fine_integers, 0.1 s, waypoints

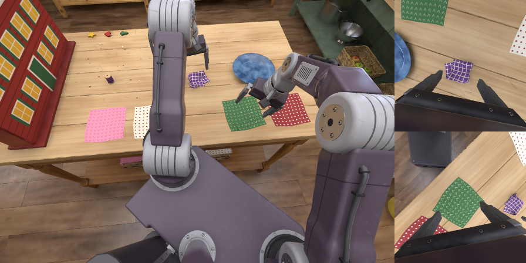R 439 136 93, 5 26 -97, -26 94 24, 110. L 458 446 81, 9 -6 -99, -76 64 -11, 100. Camera -10 43 698, 34 28 -90, 64 -77 0
43886,13562,9255,-3929,30131,3826,11000,45773,44567,8116,-13019,27969,-1438,9985

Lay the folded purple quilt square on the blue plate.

43947,13439,9169,-3927,30136,3839,11000,46986,43643,8248,-13198,28380,16,9985
